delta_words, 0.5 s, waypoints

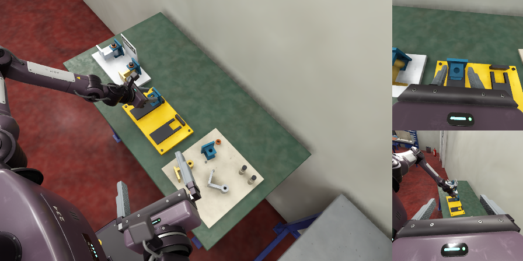R -63 467 135, -27 36 89, 87 -30 39, 110. L -159 957 628, 55 69 47, 64 2 -77, 50. Camera 1929, 4 90 43, 100 -4 0

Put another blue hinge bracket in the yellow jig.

R right 1 tipaway 0 L right 137 up 41 near 142 tipnear 2 cw 10 tipleft 2 close 27
